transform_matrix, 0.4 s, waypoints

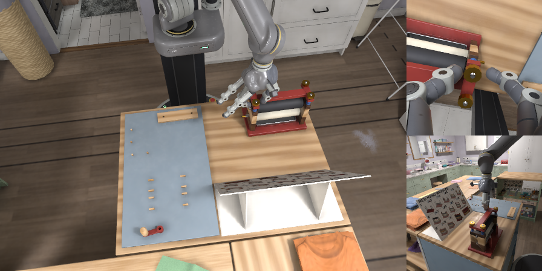R 485 236 195, -1 0 -100, 17 -99 0, 35, tips 0 -30 175, 30 124 157, 0 28 178, -30 125 157. Base. Camera 1158 -5 1055, -54 4 -84, 13 99 -4
matrix: 0.985 0.172 -0.005 0.485 0.172 -0.985 -0.004 0.236 -0.006 0.003 -1.000 0.195; gripper: 0.035; thumb: 0.000 -0.030 0.175; index: 0.030 0.124 0.157; middle: 0.000 0.028 0.178; ring: -0.030 0.125 0.157
base: 0.000 0.000 0.000

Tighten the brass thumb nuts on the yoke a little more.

matrix: 0.985 0.172 -0.005 0.485 0.172 -0.985 -0.004 0.236 -0.005 0.003 -1.000 0.195; gripper: 0.025; thumb: 0.000 -0.027 0.176; index: 0.030 0.125 0.157; middle: 0.000 0.022 0.178; ring: -0.030 0.125 0.158
